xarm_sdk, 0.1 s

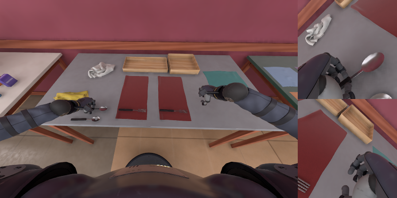R 464 -309 103, 0 0 -100, 100 -3 0, 15, tips 17 26 107, 17 68 108, 6 44 74, -10 40 66, -22 39 60. L 446 365 18, 0 0 -100, -100 6 0, 3, tips 18 -33 106, 18 -59 108, 6 -45 65, -10 -42 58, -21 -41 52. Base. Head 0 54. Camera 123 0 585, 58 0 -81, 0 -100 0
right.set_servo_cartesian([464.2, -308.8, 102.9, 179.9, 0.1, 88.4])
right.set_gripper_position(133)
right.move_thumb(17.2, 25.8, 106.8)
right.move_index(17.2, 68.0, 107.5)
right.move_middle(6.3, 43.7, 74.1)
right.move_ring(-10.1, 40.0, 66.0)
right.move_little(-21.6, 39.3, 59.6)
left.set_servo_cartesian([446.5, 364.6, 17.6, 180.0, 0.0, -93.3])
left.set_gripper_position(28)
left.move_thumb(17.7, -33.4, 106.1)
left.move_index(18.3, -58.7, 107.7)
left.move_middle(6.2, -44.7, 64.8)
left.move_ring(-9.6, -41.7, 57.9)
left.move_little(-21.2, -40.9, 52.3)
base.move(0.0, 0.0, 0.0)
head.move(0.0, 54.4)

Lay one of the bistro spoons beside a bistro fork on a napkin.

right.set_servo_cartesian([463.9, -308.7, 102.7, 179.9, 0.1, 88.4])
right.move_thumb(17.1, 25.2, 106.6)
right.move_index(17.7, 67.5, 107.5)
right.move_middle(6.3, 43.9, 74.1)
right.move_ring(-10.2, 40.0, 66.1)
right.move_little(-21.0, 39.5, 59.0)
left.set_servo_cartesian([447.0, 360.6, 21.1, 180.0, 0.1, -93.4])
left.set_gripper_position(0)
left.move_thumb(18.2, -35.5, 104.7)
left.move_index(18.7, -54.9, 106.0)
left.move_middle(6.2, -44.8, 64.8)
left.move_ring(-9.8, -41.1, 58.4)
left.move_little(-20.8, -40.5, 53.0)
